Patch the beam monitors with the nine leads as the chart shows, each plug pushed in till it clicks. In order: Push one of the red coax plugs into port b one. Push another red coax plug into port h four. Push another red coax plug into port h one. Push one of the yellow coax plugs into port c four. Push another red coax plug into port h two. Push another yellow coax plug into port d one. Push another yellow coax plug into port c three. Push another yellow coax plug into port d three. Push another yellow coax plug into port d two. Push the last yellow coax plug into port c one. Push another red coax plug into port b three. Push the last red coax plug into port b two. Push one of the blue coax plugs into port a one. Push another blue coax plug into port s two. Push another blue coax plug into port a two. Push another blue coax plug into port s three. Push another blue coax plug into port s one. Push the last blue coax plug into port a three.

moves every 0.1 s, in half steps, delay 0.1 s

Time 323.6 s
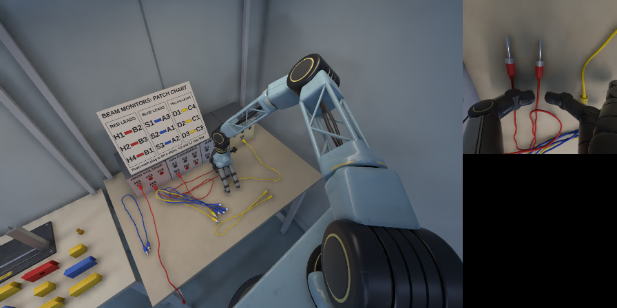C549 R485736423490599489558496418016t500479658i530625657m500518660r470625657e562581396

hold
hold
hold
hold
hold
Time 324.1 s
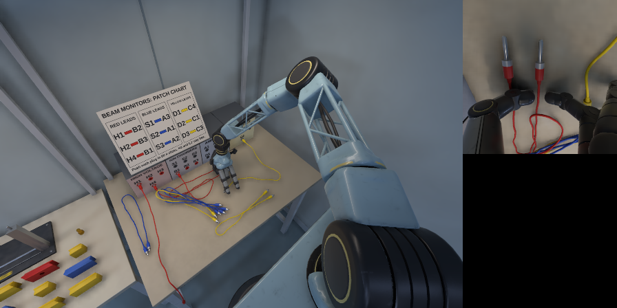C549 R484736423490599489557497418016t500479658i530625657m500518660r470625657e561582396

hold
hold
R500502500
R500504500
R500506500
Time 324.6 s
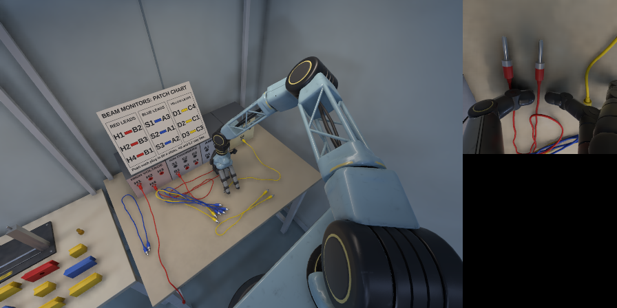C549 R484736423490599489557497418016t500479658i530625657m500518660r470625657e561582396

hold
hold
hold
Rt500502501m500498500
Rt500504501m500495500
hold
